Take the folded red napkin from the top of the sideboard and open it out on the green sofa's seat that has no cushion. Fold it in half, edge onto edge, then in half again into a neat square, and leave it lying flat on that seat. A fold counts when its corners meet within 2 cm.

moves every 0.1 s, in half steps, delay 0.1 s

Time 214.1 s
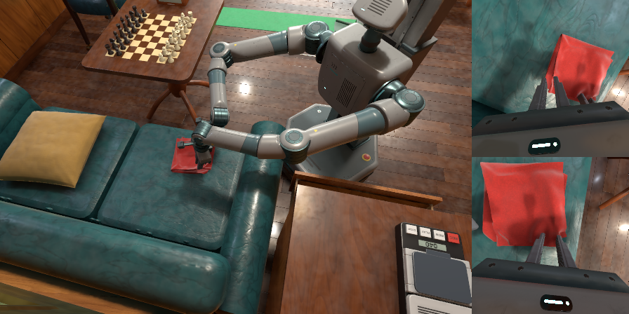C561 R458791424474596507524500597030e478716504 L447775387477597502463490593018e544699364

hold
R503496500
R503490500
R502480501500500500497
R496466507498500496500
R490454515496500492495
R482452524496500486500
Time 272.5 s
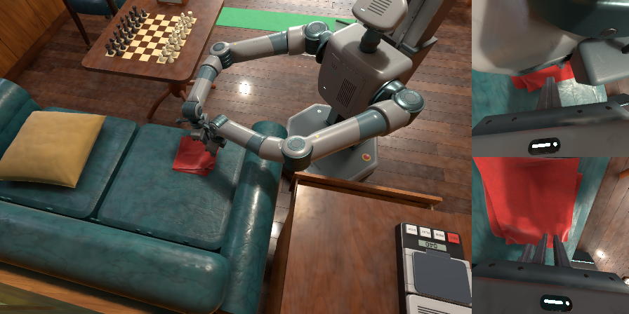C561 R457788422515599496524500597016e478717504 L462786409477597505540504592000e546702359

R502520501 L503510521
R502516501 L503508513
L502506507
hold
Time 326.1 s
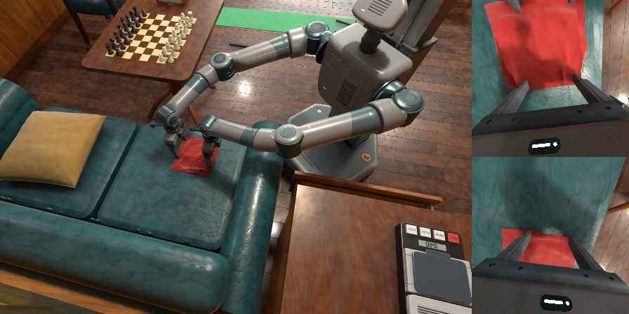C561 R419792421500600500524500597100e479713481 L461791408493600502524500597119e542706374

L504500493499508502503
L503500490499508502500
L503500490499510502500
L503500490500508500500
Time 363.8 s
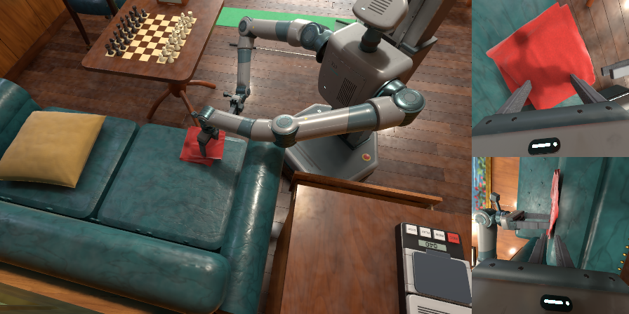C561 R475791453463500407500600500023e512731574 L457791423491599505551500586103e540708386

R492496478500500500497 L503506505499500502500
R494496482 L503508503
R497498485
R497498487 L503508503496500502500
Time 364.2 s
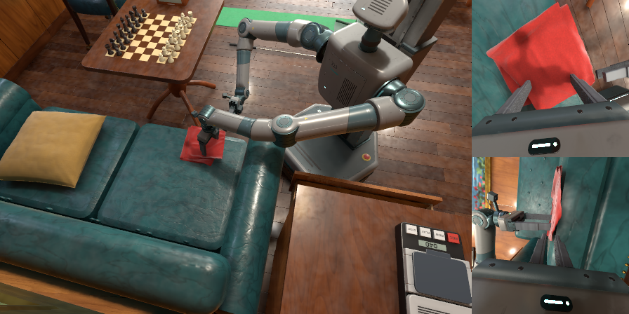C561 R474791450463500407500600500020e511732573 L457791424491599505551500586103e540708386

R499498489
R497498487
R496498486
R496498483 L503508500499500502500
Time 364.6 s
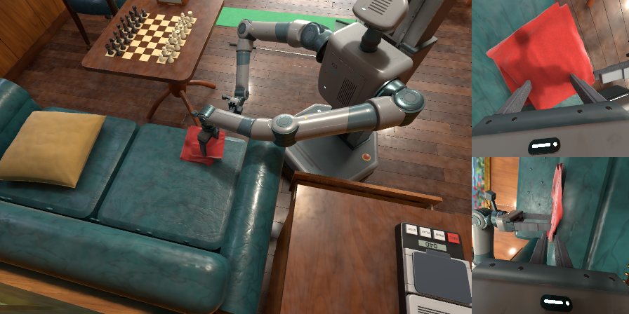C561 R474791448463500407500600500020e511733571 L457791424491600504551501586103e540708387

R496498483
R496498483
R496498483
R497498485e490504487
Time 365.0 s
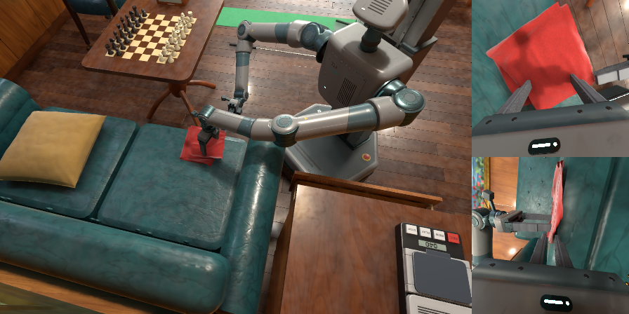C561 R473791445463500407500600500020e510734570 L457791424491599505551500586103e540708387

R496498486 L502508501
hold
hold
R497498487 L502508501
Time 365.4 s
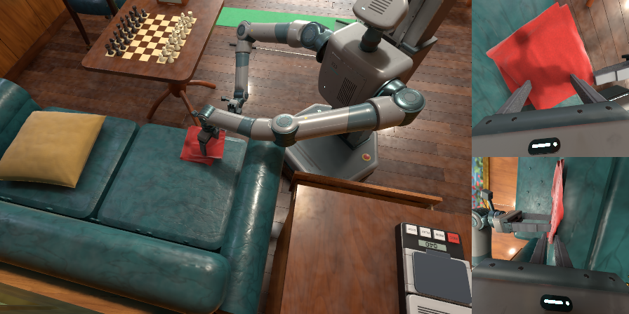C561 R473791445463500407500600500020e510734570 L457791424491599505551500586103e540708387

R496498486 L503508500
hold
R497498487 L502508501
hold
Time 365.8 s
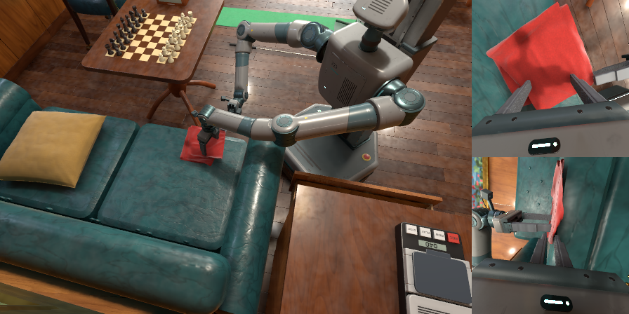C561 R473791445463500407500600500020e509734570 L457791424491599505551500586103e540708387

R498498490
R499500494
R501500498 L503508500
R502500501
R503502503
R503502503
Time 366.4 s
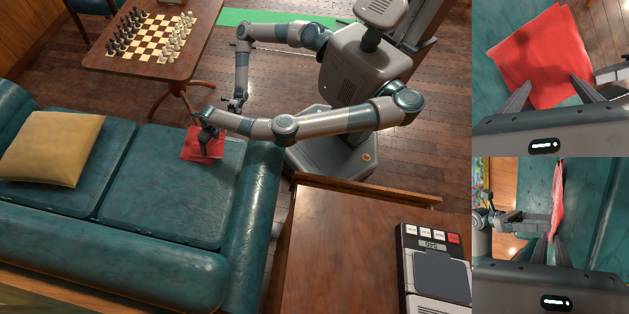C561 R473791445463500407500600500020e509734570 L457791424491599505551500586103e540708387

L501508498
L503506500
R500498503 L503504503499500502500
R500498500 L503504505
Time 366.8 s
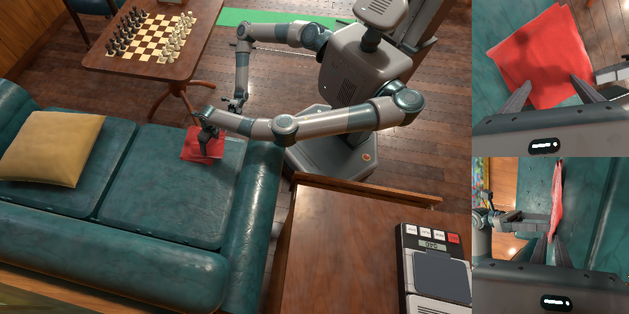C561 R473791446463500407500600500020e510734570 L457791424491599505551500586103e540708387

L504504508
L504504511
L505504512
R503498500 L505504512
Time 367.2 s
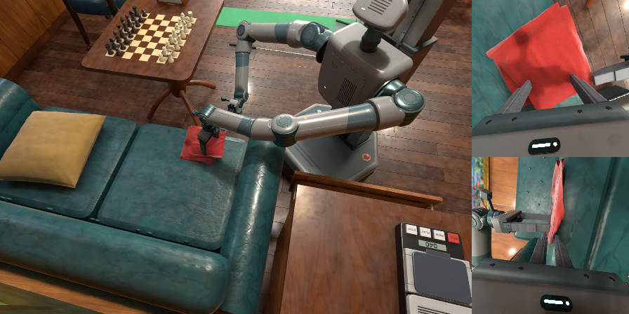C561 R473791446463500407500600500020e510734570 L458791426491599505551500586103e540708387

L505506509
hold
L503508505
L503508503
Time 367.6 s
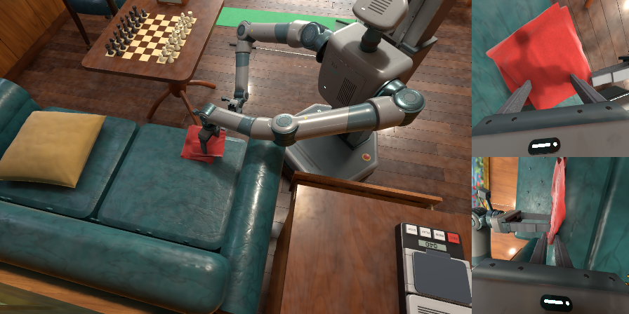C561 R473791446463500407500600500020e510734570 L458791427491599505551500586103e540708387

hold
hold
R500498500500500500497
R500498500500500500496
hold
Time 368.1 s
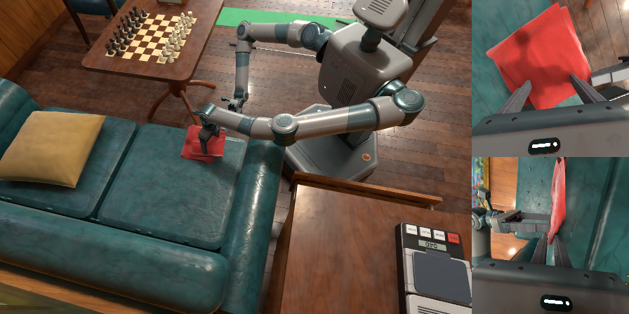C561 R473791446463500407500600500016e510734570 L458791427491599505551500586103e540708388

R501498498500500500497
hold
R501498498500500500497
hold
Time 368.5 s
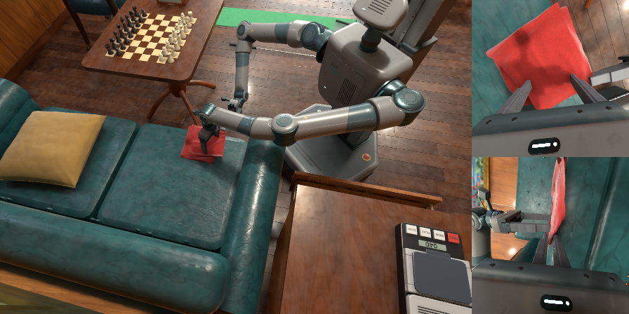C561 R473791446463500407500600500010e510734570 L458791427491599505551500586103e540708388

R500500500500500500497
hold
R501500498500500500497
hold
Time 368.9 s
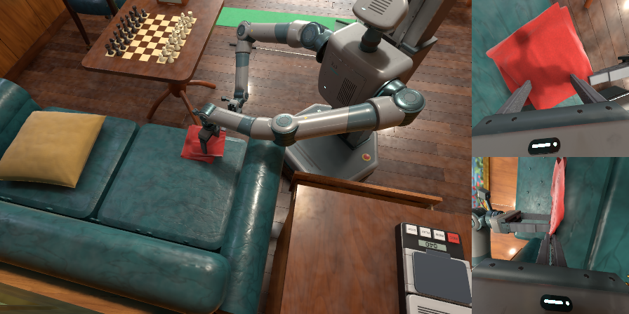C561 R473792446463500407500600500003e510734570 L458791427491599505551500586103e540708388

hold
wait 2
R502498501502500501509
hold
R500498500500500500509
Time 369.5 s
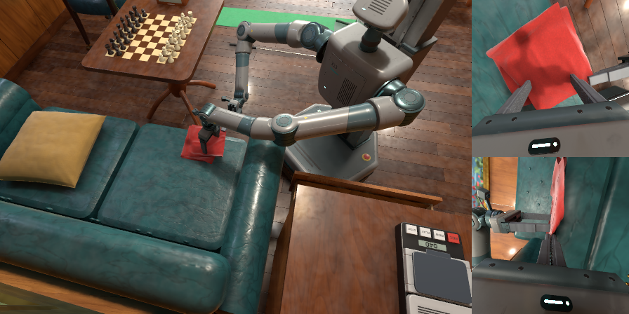C561 R473792446463500407500600500003e510734570 L458791427491599505551500586103e540708388

R500498500500500500500
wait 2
R502498501
R503498503
R503498505
R505498507503500500500
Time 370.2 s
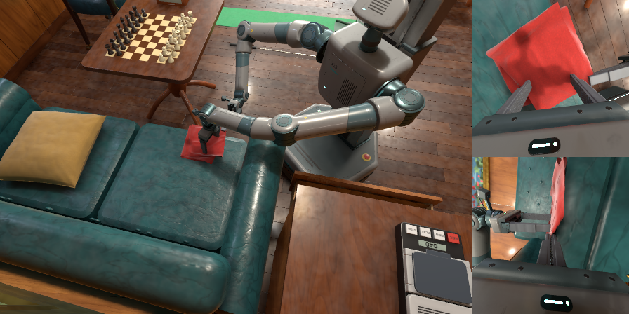C561 R473792446463500407500600500003e510734570 L458791427491599505551500586103e540708388

R505498509
R505498509
R505498509503500500500
R505498509
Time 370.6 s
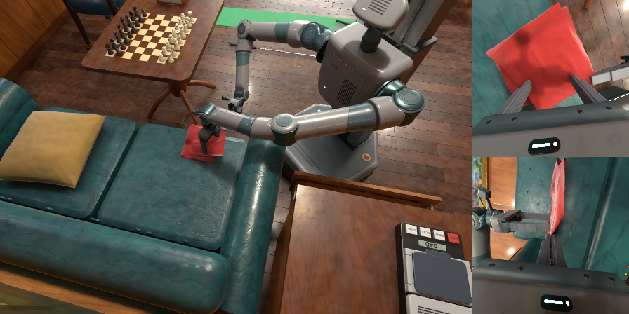C561 R474791447463501407500600502003e510733571 L458791427491599505551500586103e540708388

R505498509
R505498509501500498500
R505500509501500498500
hold
